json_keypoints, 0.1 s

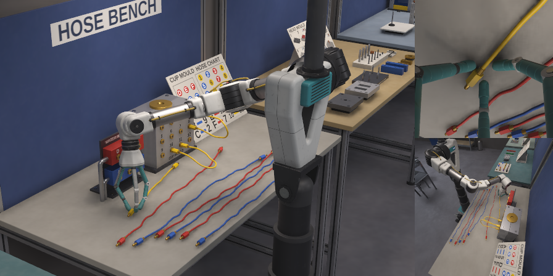R 562 97 14, -21 18 -96, -91 -40 12, 27, tips 0 -20 199, 17 11 199, -17 10 200. Base. Camera -831 1565 1159, 54 -74 -40, -80 -60 0
{"arm": {"points": [586.5, 74.5, 129.8, 583.1, 106.0, 11.7, 540.6, 87.4, 17.2], "thumb": [0.0, -19.6, 199.4], "index": [16.8, 10.5, 198.8], "middle": [-17.3, 10.0, 199.5]}, "base": [0.0, 0.0, 0.000]}

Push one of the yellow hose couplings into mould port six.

{"arm": {"points": [586.4, 73.9, 125.7, 579.2, 103.8, 8.0, 543.7, 88.2, 12.7], "thumb": [0.0, -14.6, 199.4], "index": [13.8, 8.5, 199.8], "middle": [-13.3, 7.0, 199.5]}}
